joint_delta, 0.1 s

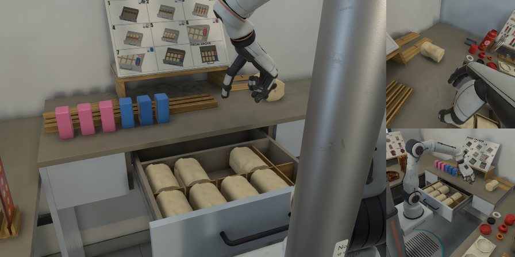R joints 5 5 106 -48 67 87, 615 -123 230, 27 19 -94, 0 -98 -20, 88, tips 21 12 177, 34 121 178, 9 121 178, -14 57 94, -30 56 85. Torso joints 390. Base. Camera -231 335 583, 85 -30 -44, -34 -94 -1

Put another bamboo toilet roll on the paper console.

R461461553513506534501t500500500i500500500m500500500r500500500l500500500 B500500500
